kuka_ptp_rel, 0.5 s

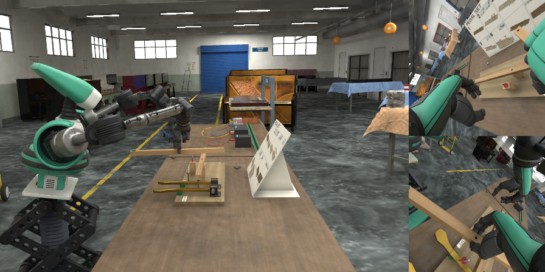R joints 125 48 -102 83 136 -77 -58, 538 -157 1032, -1 0 -100, -1 100 0, 16, tips 15 31 124, 24 62 125, 6 62 125, -10 43 56, -22 42 51. L joints 128 9 -93 79 75 -106 72, 557 14 1082, -6 29 -95, -96 -27 -2, 31, tips 14 -23 124, 23 -70 125, 6 -70 125, -10 -40 66, -21 -39 59. Torso joints 183. Base. Camera 330 -1701 1376, 20 96 -18, 98 -21 -2

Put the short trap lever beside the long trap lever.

R: PTP_REL {A1 -0.09, A2 0.01, A3 0.00, A4 -0.17, A5 0.04, A6 -0.06, A7 -0.17}
R: GRIP(1.2)
R: SET_thumb({thumb_x -0.1, thumb_y -0.9, thumb_z 0.9})
R: SET_middle({middle_x 0.0, middle_y -1.4, middle_z -1.2})
L: PTP_REL {A1 -0.04, A2 -0.23, A3 -0.05, A4 -0.30, A5 -0.03, A6 0.03, A7 -0.09}
L: GRIP(31.0)
SET_base({forward -3.5, left 55.2, turn_left -0.02})
